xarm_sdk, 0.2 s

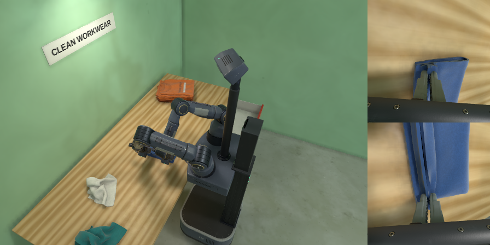R 331 77 834, 3 -50 -87, 6 -87 50, 4. L 505 87 834, 3 -50 -87, 6 -86 50, 4. Base. Camera -221 1014 2184, 32 -66 -68, -91 -42 -1
right.set_servo_cartesian([330.7, 76.8, 834.4, 150.1, 0.0, 3.7])
right.set_gripper_position(32)
left.set_servo_cartesian([504.8, 87.2, 834.4, 149.9, 0.0, 3.7])
left.set_gripper_position(34)
base.move(0.0, 0.0, 0.0)

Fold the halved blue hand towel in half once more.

right.set_servo_cartesian([330.4, 72.3, 836.8, 150.0, 0.0, 3.7])
right.set_gripper_position(156)
left.set_servo_cartesian([505.5, 83.8, 836.5, 149.8, 0.1, 3.7])
left.set_gripper_position(157)
base.move(0.0, -0.2, 0.0)
